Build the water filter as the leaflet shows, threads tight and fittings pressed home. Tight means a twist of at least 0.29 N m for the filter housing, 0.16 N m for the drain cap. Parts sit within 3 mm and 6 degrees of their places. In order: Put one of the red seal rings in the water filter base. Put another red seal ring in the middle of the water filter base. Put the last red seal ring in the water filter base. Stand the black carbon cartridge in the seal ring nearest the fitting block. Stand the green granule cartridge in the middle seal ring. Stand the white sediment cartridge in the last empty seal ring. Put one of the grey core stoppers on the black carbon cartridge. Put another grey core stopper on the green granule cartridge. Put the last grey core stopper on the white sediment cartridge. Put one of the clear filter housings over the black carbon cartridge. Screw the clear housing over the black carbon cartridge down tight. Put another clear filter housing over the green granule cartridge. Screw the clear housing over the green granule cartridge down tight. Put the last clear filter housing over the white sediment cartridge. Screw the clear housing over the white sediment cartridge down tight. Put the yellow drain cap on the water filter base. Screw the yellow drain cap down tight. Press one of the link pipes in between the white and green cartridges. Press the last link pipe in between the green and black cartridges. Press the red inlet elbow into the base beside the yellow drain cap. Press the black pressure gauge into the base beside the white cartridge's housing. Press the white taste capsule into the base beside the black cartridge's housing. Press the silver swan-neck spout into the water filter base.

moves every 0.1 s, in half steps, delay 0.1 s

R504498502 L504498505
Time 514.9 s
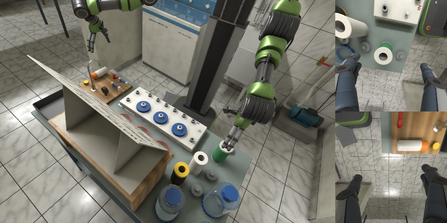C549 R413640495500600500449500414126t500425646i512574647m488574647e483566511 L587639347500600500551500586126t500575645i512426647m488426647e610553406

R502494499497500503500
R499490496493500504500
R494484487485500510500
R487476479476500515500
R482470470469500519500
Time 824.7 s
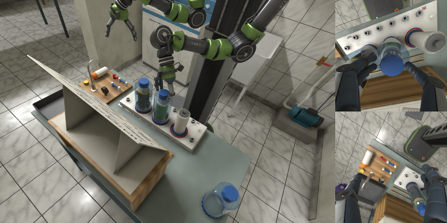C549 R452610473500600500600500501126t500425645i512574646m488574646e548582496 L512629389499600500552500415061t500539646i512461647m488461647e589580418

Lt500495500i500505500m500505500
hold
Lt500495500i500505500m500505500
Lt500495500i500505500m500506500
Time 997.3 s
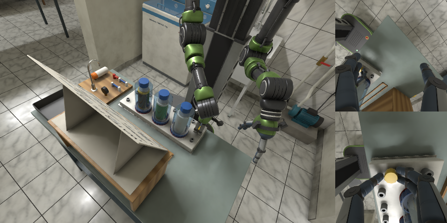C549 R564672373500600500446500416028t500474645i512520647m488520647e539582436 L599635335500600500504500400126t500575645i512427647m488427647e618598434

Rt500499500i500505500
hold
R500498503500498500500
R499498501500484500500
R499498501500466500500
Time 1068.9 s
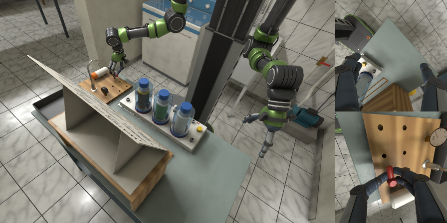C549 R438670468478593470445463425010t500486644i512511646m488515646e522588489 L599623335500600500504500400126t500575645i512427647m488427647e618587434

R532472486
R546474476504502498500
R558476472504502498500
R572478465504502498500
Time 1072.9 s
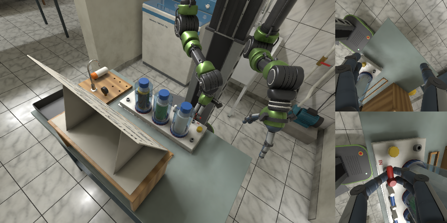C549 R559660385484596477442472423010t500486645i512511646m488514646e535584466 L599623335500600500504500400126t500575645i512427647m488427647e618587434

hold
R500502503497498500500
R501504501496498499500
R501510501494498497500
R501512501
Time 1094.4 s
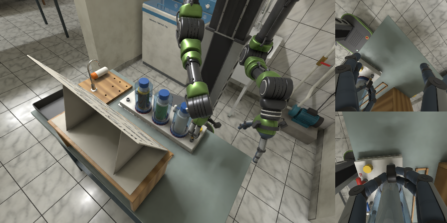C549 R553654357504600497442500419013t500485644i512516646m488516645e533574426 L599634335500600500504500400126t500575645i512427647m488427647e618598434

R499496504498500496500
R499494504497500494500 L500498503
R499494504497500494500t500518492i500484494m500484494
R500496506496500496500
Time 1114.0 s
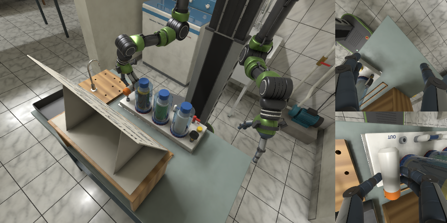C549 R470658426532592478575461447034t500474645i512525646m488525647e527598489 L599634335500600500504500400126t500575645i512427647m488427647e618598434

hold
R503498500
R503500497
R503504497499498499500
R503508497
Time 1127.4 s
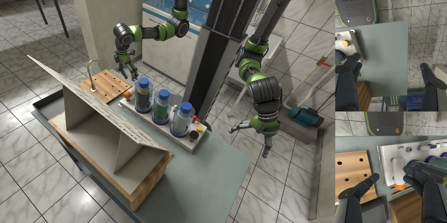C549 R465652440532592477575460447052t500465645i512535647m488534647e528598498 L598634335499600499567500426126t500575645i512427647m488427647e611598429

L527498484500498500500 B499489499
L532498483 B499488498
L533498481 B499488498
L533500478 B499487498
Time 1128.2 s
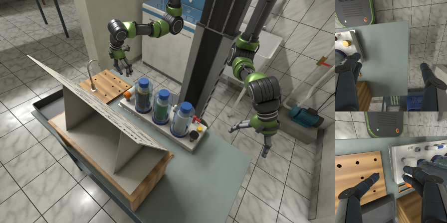C549 R457652449532592476574460446052t500465645i512535647m488534647e520598506 L598634336499600500567500426126t500575645i512427647m488427647e602598431

L541498474 B499484497
L542500473 B499484498
L542500473 B499484498
L542498473498498499500 B499483497
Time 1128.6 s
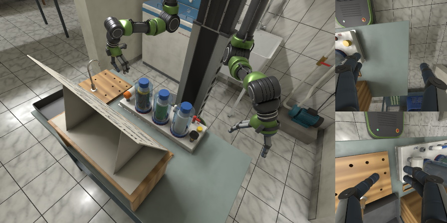C549 R452652454532592476574460446052t500465645i512535647m488534647e515598511 L598634336499600500567501426126t500575645i512427647m488427647e596598432

L542498473 B499483497
L542498473 B499483498
L543498471500498500500 B499482498
L544498472 B499482497
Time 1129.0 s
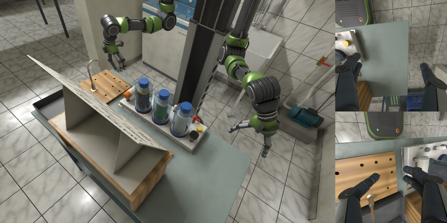C549 R446652460531592476574460445052t500465645i512535647m488534647e510598516 L598634335500600500567500426126t500575645i512427647m488427647e591598433

L544498472 B499482497
L544498472 B499482497
L546500470498498499500 B498482497
L546498470 B498483497
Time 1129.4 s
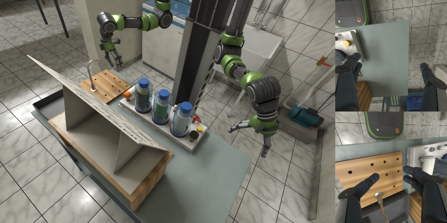C549 R440652466531592475573460444052t500465645i512535647m488534647e505598521 L598634336499600500567501426126t500575645i512427647m488427647e585597433

L544498472 B499483498
L544498472500498500500 B499482498
L543498470 B499482497
L541498472 B499483497
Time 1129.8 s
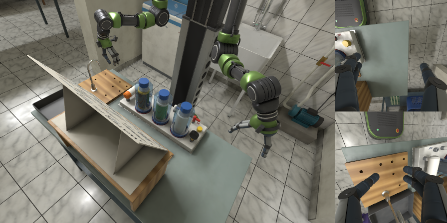C549 R435652472531592475573460444052t500465645i512535647m488534647e499598527 L598634336499600500567500426126t500575645i512427647m488427647e581596433

L543496473 B499483497
L543498473 B499483498
L543498473498498499500 B499483498
L541498474 B499484498
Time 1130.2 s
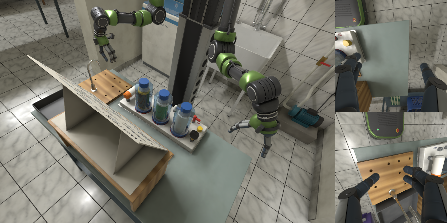C549 R429652478531592475572460443052t500465645i512535647m488534647e494598533 L598634335499600500567501426126t500575645i512427647m488427647e577595433

L540498473 B499485497
L538498474 B499485497
L537498476500498500500 B499485498
L536498477 B499486498
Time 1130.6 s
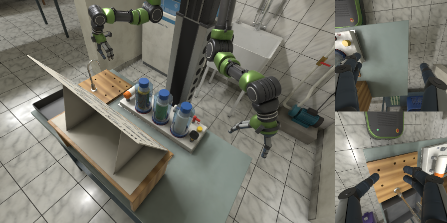C549 R424652483531592475572460443052t500465645i512535647m488534647e490598538 L598634335500600500567500426126t500575645i512427647m488427647e573594432

L535498479 B499487498
L535498479 B499487498
L533498480 B499487498
L530496481 B499488498
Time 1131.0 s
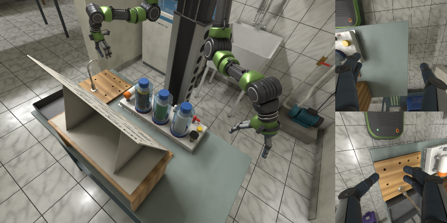C549 R420652488531592475571460442052t500465645i512535647m488534647e486598542 L598634335500600500567500426126t500575645i512427647m488427647e571592432

L526498483 B499489498
L525498484 B500490498
L525498484500498500500 B500490499
L524498486 B499491499
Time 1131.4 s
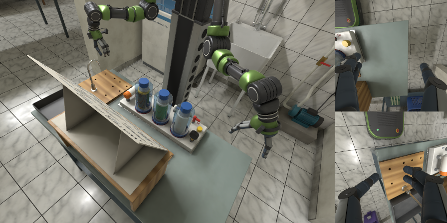C549 R416652492530592474571460442052t500465645i512535647m488534647e483598546 L598634335500600500567500425126t500575645i512427647m488427647e569590432

L521498489 B499492499
L520496490 B500493499
L519498492 B500493499
L515498491 B499494499
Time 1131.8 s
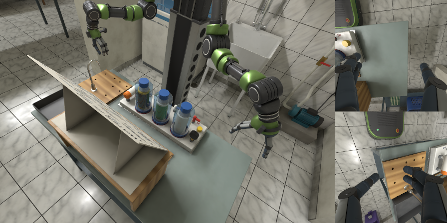C549 R414652495530592474571460442052t500465645i512535647m488534647e480598548 L599634335499600500567501426126t500575645i512427647m488427647e567589431

L513498493 B499495499
L511498496 B500496499
L511498496 B500497499
B500498500
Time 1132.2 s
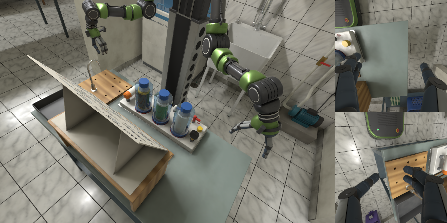C549 R412652497530592474571460442052t500465645i512535647m488534647e479598550 L599634335500600500567500426126t500575645i512427647m488427647e567588431

hold
B500499500
L502498501
hold
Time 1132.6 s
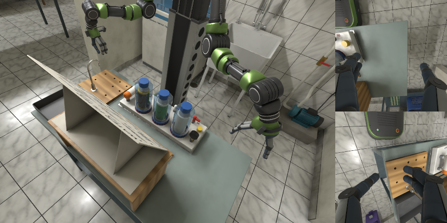C549 R412652497530592474571460442052t500465645i512535647m488534647e478598551 L599634334500600500567501426126t500575645i512427647m488427647e566587431

hold
L500498503
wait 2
R498500499498504496500
R499502494496510489500
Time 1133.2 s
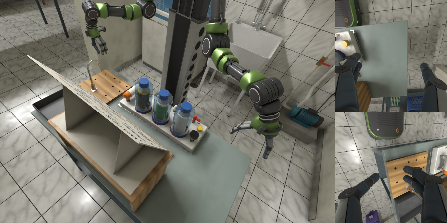C549 R412652497530592474571460442052t500465645i512535647m488534647e478598551 L599634334500600500567500426126t500575645i512427647m488427647e566587431

R500506487492518481500
R499508482489526474500
R499510479489530469500
R500510477490532467500
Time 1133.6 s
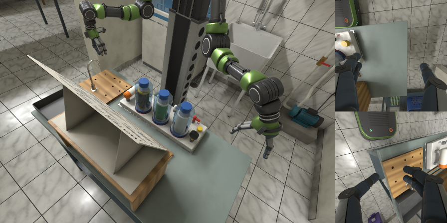C549 R412653494536587467560451437052t500465645i512535647m488534647e476598549 L599634334500600500567500426126t500575645i512427647m488427647e566587431

R500510477488532466500
R501508476488532466500
R499508474487532467500
R501508476488532466500
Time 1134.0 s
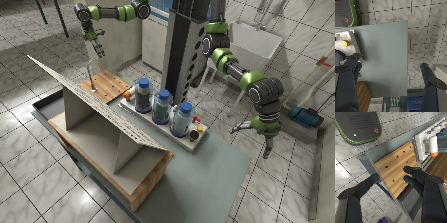C549 R413654490545577455538438432052t500465645i512535647m488534647e470598546 L599634334500600500567500426126t500575645i512427647m488427647e566587431

R500510477488532466500
R501510478488532466500t500500501i500499500m500499500
R500508477490532467500
R501508476490532467500
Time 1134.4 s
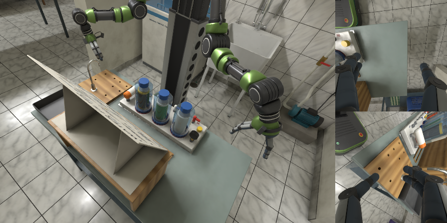C549 R413655486549566442514429431052t500465645i512534647m488534647e466598544 L599634334500600500567500426126t500575645i512427647m488427647e566587431

R503508477491532466500
R501508476488532466500
R501506478490530464500
R501506478490530464500
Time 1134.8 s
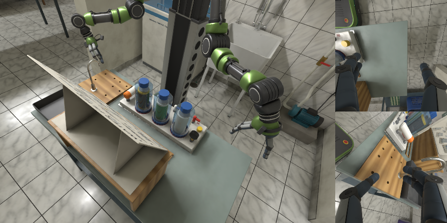C549 R413656481549553431489425435051t500465646i512534647m488533647e462598542 L599634334500600500567500426126t500575645i512427647m488427647e566587431

R501504478491530466500
R501504476491530466500
R503504477491530466500
R501502478490532464500
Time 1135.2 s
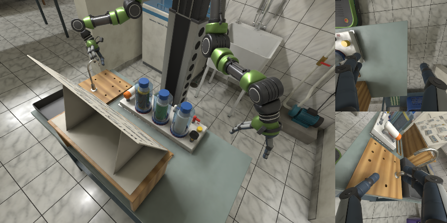C549 R413657477546540421465426442051t500465646i512534647m488533647e459597542 L599634334500600500567500426126t500575645i512427647m488427647e566587431

R501502478491532463500
R501502478492530464500
R503502477492530464500
R503502477492530464500
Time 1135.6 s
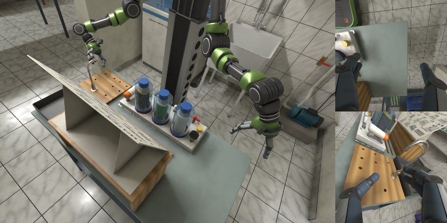C549 R413657473538528412442433453051t500465646i512534647m488533647e457597541 L599634334500600500567500426126t500575645i512427647m488427647e566587431

R503502477491530463500
R501502476491528463500
R501502476492528464500
R502500474494528462500
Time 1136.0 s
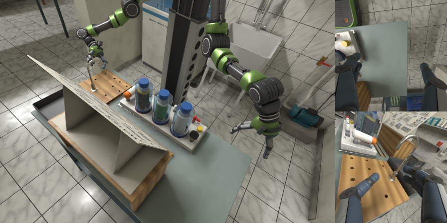C549 R413657468528517406423445467051t500465646i512534647m488533647e455596541 L599634334500600500567500426126t500575645i512427647m488427647e566587431

R502500474494528462500
R502500474492528461500
R502500474492528461500
R502500474492528461500
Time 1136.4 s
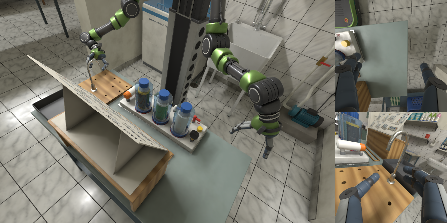C549 R413657464516509402410461481051t500465646i512534647m488533647e455596540 L599634334500600500567500426126t500575645i512427647m488427647e566587431

R502500471492528461500
R500500470494528462500t500501500i500499500
R500500467494528462500
R500500467494526462500
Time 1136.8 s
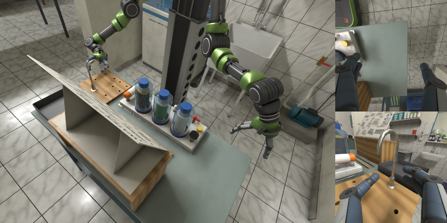C549 R413657459502503400402481497051t500465646i512534647m488533647e455596540 L599634334500600500567500426126t500575645i512427647m488427647e566587431

R499500472493524467500
R500500477495518474500
R500500487497512485500
hold
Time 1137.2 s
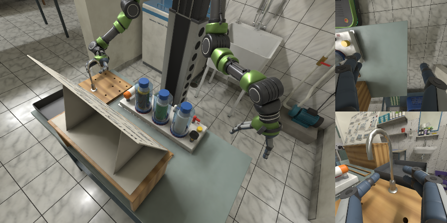C549 R413657454491501400400498509050t500466646i512533647m488533647e456596539 L599634334500600500567500426126t500575645i512427647m488427647e566587431

R500498500
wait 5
R499498502
hold
hold
R498498499m500499500
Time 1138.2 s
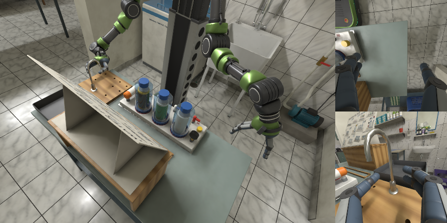C549 R413657453489501401401500511050t500466646i512533647m488533647e456596539 L599634334500600500567500426126t500575645i512427647m488427647e566587431

R498498496t500503500i500497500m500497500
R497498488t500505499i500496499
R496498479t500504500i500496500m500497500
R496498472t500504499i500497499m500497499
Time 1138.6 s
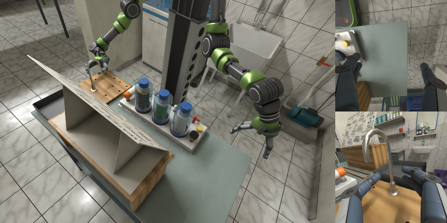C549 R412657452489501401401500511044t500469645i512530647m488531647e455596538 L599634334500600500567500426126t500575645i512427647m488427647e566587431

R497498468t500509498i500493499m500493499
R495498466t500501500i500499500m500499500
R497498465t500506499i500495500m500495500
R495500466t500500501i500498501m500498501
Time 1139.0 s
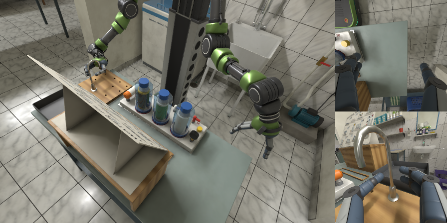C549 R412657446489501401401500511035t500474645i512526646m488527646e452595535 L599634334500600500567500426126t500575645i512427647m488427647e566587431

R496500469t500503500i500498500m500498500
R495500476t500508498i500493498m500493498
R498498483t500501500i500498500m500498500
R499498492t500504499i500495499m500495499
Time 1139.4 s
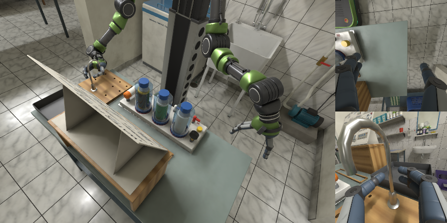C549 R411657441489500401401500511025t500480644i512521646m488522645e449594531 L599634334500600500567500426126t500575645i512427647m488427647e566587431

Rt500496502i500502501m500501501
hold
Rt500496501m500502501
hold
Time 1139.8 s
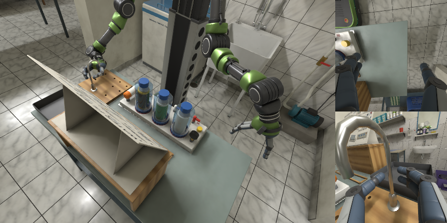C549 R411657440489501401401500511028t500477646i512522646m488522646e448593530 L599634334500600500567500426126t500575645i512427647m488427647e566587431

hold
R499498502t500504500i500496500m500496500
R500498500m500495500
Rt500505500i500496500
Rt500503499m500498499
Rt500501500m500499500
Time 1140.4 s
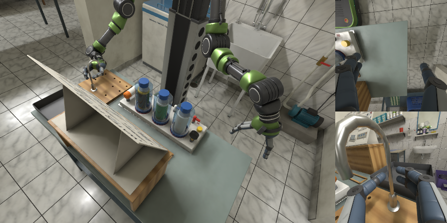C549 R411657440489501401401500511020t500481645i512518646m488518646e448593530 L599634334500600500567500426126t500575645i512427647m488427647e566587431

Rt500503499i500497499m500497499
Rt500499500i500501500m500501500
Rt500503500i500498500m500498500
Ri500497501m500497501
Rt500503501
Rt500504500i500495500m500496500
Rt500504500i500494500m500495500
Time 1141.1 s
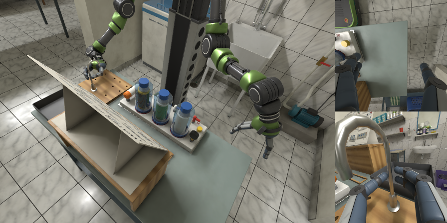C549 R411657440489501401401500511013t500485645i512515647m488514647e448593530 L599634334500600500567500426126t500575645i512427647m488427647e566587431

Rt500505500i500494500m500495500
Rt500504500i500495500m500495500
Rt500501500i500498500m500499500
Rt500505498i500495498m500496498
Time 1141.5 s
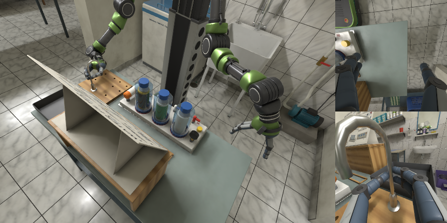C549 R411657440489501401401500511006t500487646i512511648m488511647e448593530 L599634334500600500567500426126t500575645i512427647m488427647e566587431

Rt500510495i500492496m500492496
Rt500513494i500490495m500490496
Rm500491496
Rt500512495i500490496m500490496
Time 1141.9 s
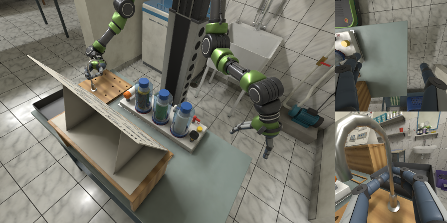C549 R411657440489501401401500511004t500489645i512509647m488510646e448593530 L599634334500600500567500426126t500575645i512427647m488427647e566587431

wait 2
R499496502
R499494502
R500490503
R500484503
R500480503
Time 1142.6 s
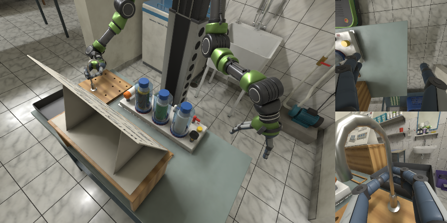C549 R411656440489501401401500511003t500489645i512509647m488509646e448593531 L599634334500600500567500426126t500575645i512427647m488427647e566587431

R500478503
R500476503498500499500
R500476503
R500478503
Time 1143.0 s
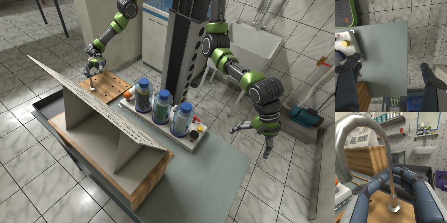C549 R411653440489501401401500511003t500489645i512509646m488510646e452595533 L599634334500600500567500426126t500575645i512427647m488427647e566587431

R499478502
R499482502
R500486503
hold
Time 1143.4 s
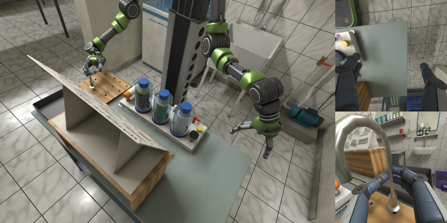C549 R411650440489500401401501511003t500489645i512509646m488510646e455596535 L599634334500600500567500426126t500575645i512427647m488427647e566587431

hold
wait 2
R505496504
R514494505
R526492509
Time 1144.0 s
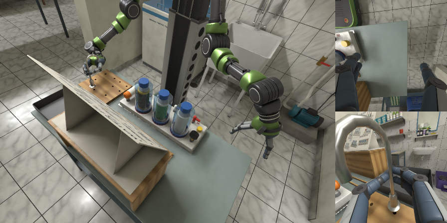C549 R411650440489500401401500511003t500489645i512509646m488510646e455596535 L599634334500600500567500426126t500575645i512427647m488427647e566587431

R540488513
R552486517501500498500
R564484521
R576482523502500497500
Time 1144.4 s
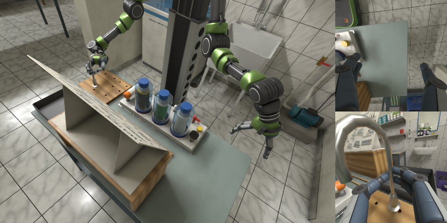C549 R416648441489501401401501511003t500489645i512509646m488510646e462597539 L599634334500600500567500426126t500575645i512427647m488427647e566587431

R583480526
R591478526504498498500
R595476527504498498500
R598476527504498498500
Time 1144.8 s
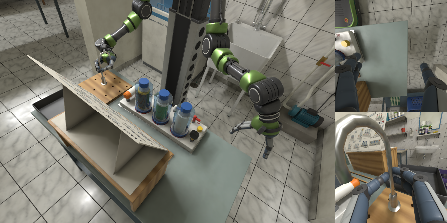C549 R428646444489503401401502511003t500489645i512509646m488510646e474598548 L599634334500600500567500426126t500575645i512427647m488427647e566587431

R598476527504500498500
R597478524505500496500
R599480522505498496500
R598480520505498496500
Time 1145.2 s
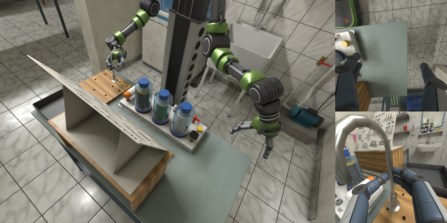C549 R444642448489506401401502511003t500489645i512509646m488510646e485597559 L599634334500600500567500426126t500575645i512427647m488427647e566587431

R598480517505496496500
R599482512
R598482510502496497500
R599484502502496497500
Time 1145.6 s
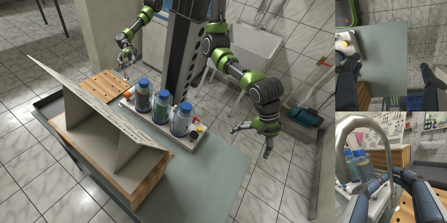C549 R459639450491510401401504510003t500489645i512509646m488510646e489594571 L599634334500600500567500426126t500575645i512427647m488427647e566587431

R598486497502494497500
R598490487
R594492476
R590496465497496500500
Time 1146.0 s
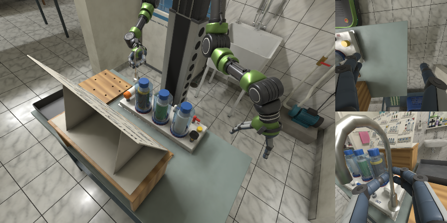C549 R475637449493511401400505508003t500489645i512509646m488510646e483592579 L599634334500600500567500426126t500575645i512427647m488427647e566587431

R581498456496496502500
R570502451495496504500
R559504449495498504500
R545504451494500505500
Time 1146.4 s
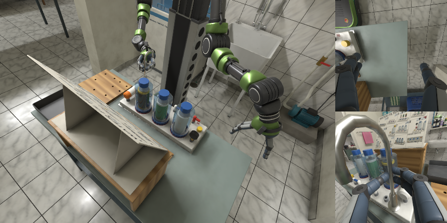C549 R488637443494509401400505506003t500489645i512509646m488510646e474594576 L599634334500600500567500426126t500575645i512427647m488427647e566587431

R534504455494500505500
R526506462495500506500
R520506467495500506500
R514504475496500505500
